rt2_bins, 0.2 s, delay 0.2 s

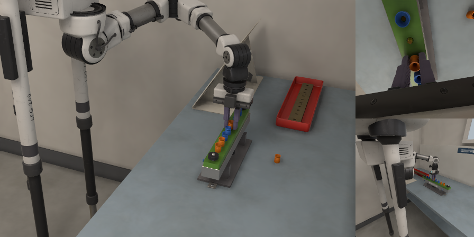R 676 92 118, 1 0 -100, 100 -2 1, 17. Base. Camera 921 -1127 797, -29 83 -47, 94 34 3

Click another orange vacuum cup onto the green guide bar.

0 128 128 126 126 127 128 255 128 128 128
